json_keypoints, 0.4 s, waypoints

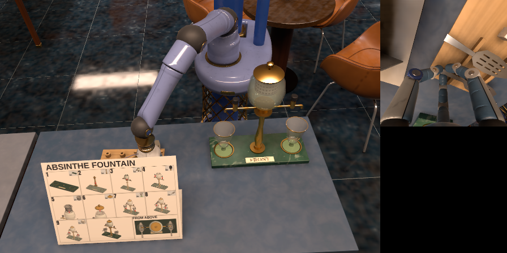R 584 -216 25, 0 0 -100, -99 -14 0, 8, tips 0 -10 146, 12 6 146, -12 6 146. Base. Camera 1267 106 1065, -66 -15 -74, -17 98 -5
{"arm": {"points": [584.1, -215.7, 144.8, 598.0, -214.1, 24.8, 570.1, -218.0, 24.8], "thumb": [0.0, -9.7, 145.6], "index": [11.6, 5.6, 146.1], "middle": [-12.3, 5.6, 146.0]}, "base": [0.0, 0.0, 0.000]}

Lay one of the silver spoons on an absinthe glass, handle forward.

{"arm": {"points": [594.5, -214.0, 145.4, 604.3, -213.0, 25.4, 584.5, -215.7, 25.4], "thumb": [0.0, -7.8, 144.6], "index": [6.9, 4.1, 144.0], "middle": [-8.0, 4.2, 143.8]}}
